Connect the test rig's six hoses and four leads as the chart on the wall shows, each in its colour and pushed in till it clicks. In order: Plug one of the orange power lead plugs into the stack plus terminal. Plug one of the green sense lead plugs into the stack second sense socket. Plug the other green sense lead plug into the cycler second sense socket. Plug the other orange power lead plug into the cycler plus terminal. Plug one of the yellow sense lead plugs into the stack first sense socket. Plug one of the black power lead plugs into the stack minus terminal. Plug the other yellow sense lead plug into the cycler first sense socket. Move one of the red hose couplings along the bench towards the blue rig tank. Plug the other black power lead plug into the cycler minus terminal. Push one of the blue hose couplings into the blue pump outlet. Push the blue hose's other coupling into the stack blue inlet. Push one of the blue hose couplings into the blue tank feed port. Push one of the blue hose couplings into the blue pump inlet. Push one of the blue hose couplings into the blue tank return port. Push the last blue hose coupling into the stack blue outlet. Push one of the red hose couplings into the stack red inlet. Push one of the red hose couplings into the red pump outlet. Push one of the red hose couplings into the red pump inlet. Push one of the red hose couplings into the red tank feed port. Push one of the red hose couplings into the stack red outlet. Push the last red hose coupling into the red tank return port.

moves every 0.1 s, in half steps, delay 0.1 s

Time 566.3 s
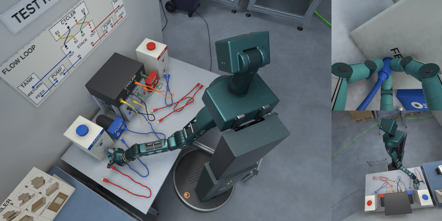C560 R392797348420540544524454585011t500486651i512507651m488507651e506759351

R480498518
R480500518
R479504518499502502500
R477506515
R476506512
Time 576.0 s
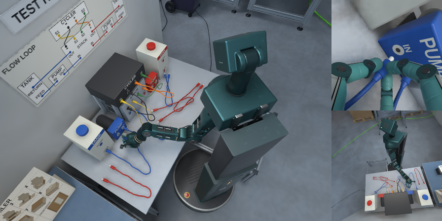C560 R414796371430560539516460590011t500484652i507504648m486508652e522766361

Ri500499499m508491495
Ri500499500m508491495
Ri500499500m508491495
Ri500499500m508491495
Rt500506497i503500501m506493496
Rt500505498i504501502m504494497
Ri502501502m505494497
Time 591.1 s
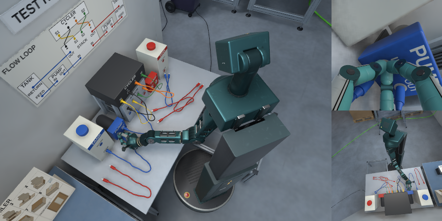C560 R406796375415522547532451581000t500492652i505503652m495503652e525767360

R498500499t500514492i483490489m518489488
R503500499t500514492i482489488m519489487
Rt500515492i480489487m521488486
Rt500516491i479488486m522487485
Ri478487485m523487484
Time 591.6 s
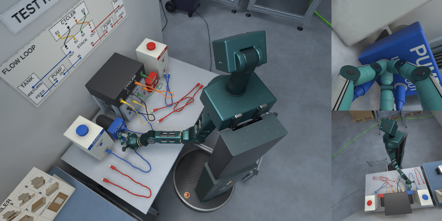C560 R406796375415522547533451581000t500493652i506503652m494503653e527767360

Rt500517489i477487483m524486482
Rt500518489i476486482m525486481
Rt500513493i482490488m518489487
R499502497t500506496i491495494m510494493
Rt500502499i496498498m505497497
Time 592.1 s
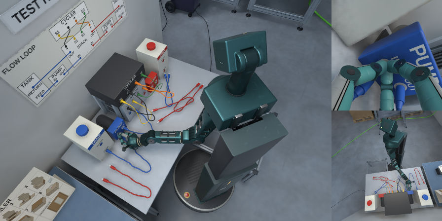C560 R406796375415522547532451581000t500493652i506503653m494503653e527767360

Rt500502498i496498497
Rm505497497
hold
R507496498t500502499i497498498m504498497
R521488489498500499500t500497499i503502499m497502498
R533480480495502492500t500490500i510506500m490506499
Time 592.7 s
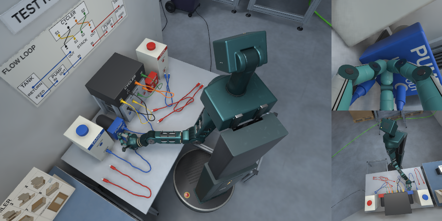C560 R407796375415522547532451581000t500491652i507504652m494504653e527767360

R534472476488504481500t500488500i513507500m487507500
R530470477481508470500i510506501
R527472480476510461500
R521474482476510461500m498501500
R516478487480508469500
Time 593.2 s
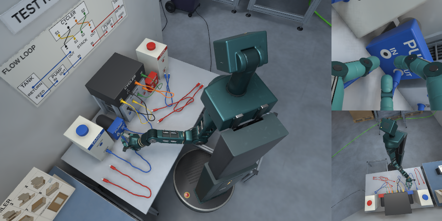C560 R415790369423544547527456585027t500479652i519511652m481511652e529767359

R510486491487506478500i499500500m501500500
hold
hold
Rt500501500
hold
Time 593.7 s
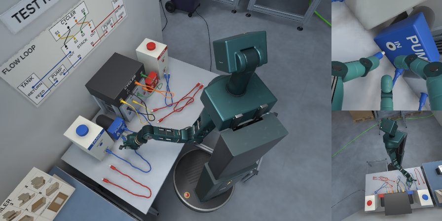C560 R418788367434560545524460589026t500479652i519511652m481511652e523766359

R504498501500506500500m501500500
R514496507500518500500
R523494513500526500500
R525492513500528500500
R520494510500522500500
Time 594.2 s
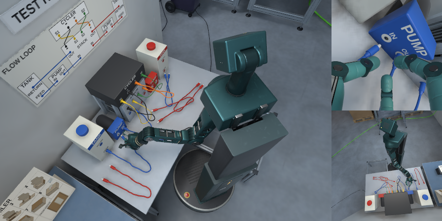C560 R421787369441560553535460585025t500480652i518511652m482510652e524766358

R511496504500512500500
hold
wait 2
R499500502
R497502501
R485512505
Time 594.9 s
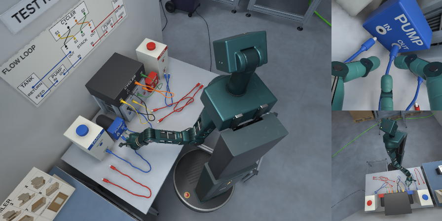C560 R423786370445560557542460582025t500480652i518511652m482510652e525766357

R469524508500502500500
R455536511
R450542513
R457544512
R469542510500500500500
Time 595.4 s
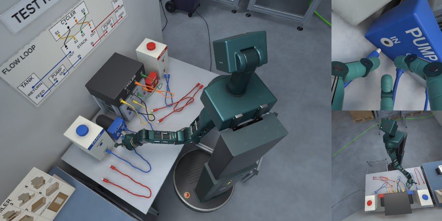C560 R414794373446560558543460581025t500480652i518511652m482510652e518764358

R482540504
R493536502
R500522500499500502500
Rt500501500i498499500m502499500
R503504499t500504500i496498500m504498500
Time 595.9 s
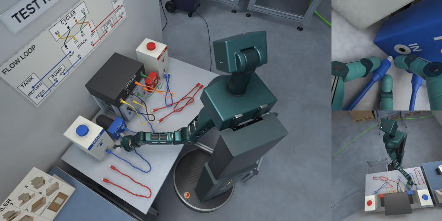C560 R410803374446560559543460581025t500480652i518511652m482510652e515763358

R503506499i496497500m504498500
R503508499t500502501i498499500m501499500
R503510497t500502498i495497497m505497497
Rt500507496i490494494m511493494
R503510499t500510494i486492491m516491491
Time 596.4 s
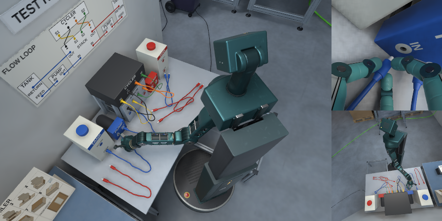C560 R411803373445559559543460581016t500483652i513507651m485509652e516763358

Rm514492492
Rt500511495i493496496m515492492
hold
hold
R515504476499502497500
R530502454499504497500
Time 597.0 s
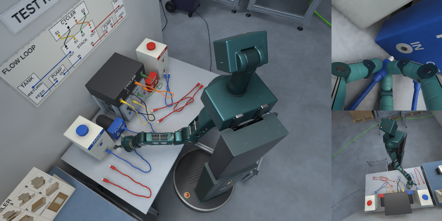C560 R411803373445559559543460581010t500484651i507504648m486508651e516764358

R541502436501506498500
R544502433501508498500
R541502434498508499500
R533502446498508499500t500508497i496497498m511493494
R518498468t500503499i499499499m504498498
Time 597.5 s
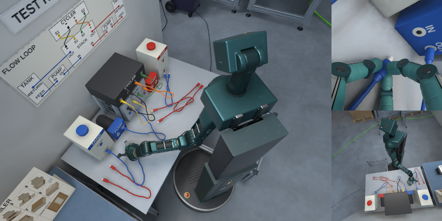C560 R420803359449560561547460579010t500484651i506503647m486508652e522765354

R505496491t500499500i501501500m499500500
Ri502501501m499501500
R499496502t500498500i503502501m499501500
R500480500
R500462500t500499499i502501500m499500499
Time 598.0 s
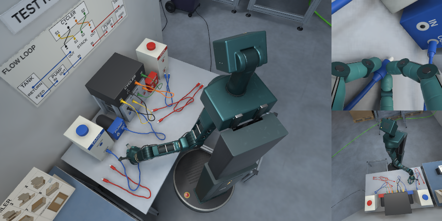C560 R422803355450560562549460578014t500482652i507504648m484509652e523766352

R500456500t500499500i504502501m499501500
R500464500i507504503m498501501
R500478500t500498501i508504504m498501501
Ri506504503
Ri504502502
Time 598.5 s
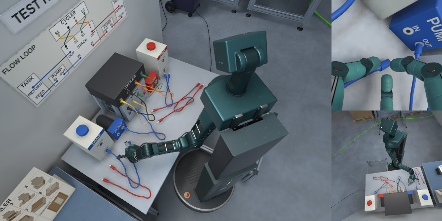C560 R422794355450560562549460578022t500480652i514508650m482510652e522765352

hold
R499500502i502501501
R499496504492504493500
R498490506483510487500t500498500i502501500m499501500
R495484509473518481500
R495484513466522477500
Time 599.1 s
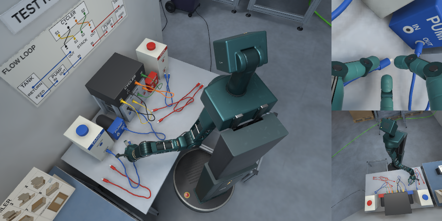C560 R422793356455566560550462578027t500479652i519511653m481511653e519764352

R496482516460524475500
R496482516458524476500
R496482516458524480500
R498484516461522484500
R500488513469518486500
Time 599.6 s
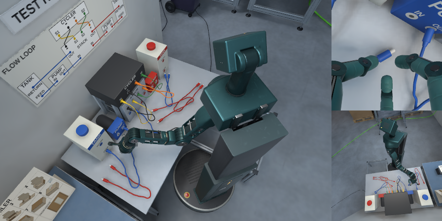C560 R422789358482590539560479577029t500477652i520511652m480511653e504758356

R499492508478512490500
R500496504487508495500
hold
R500500500500500500500
hold
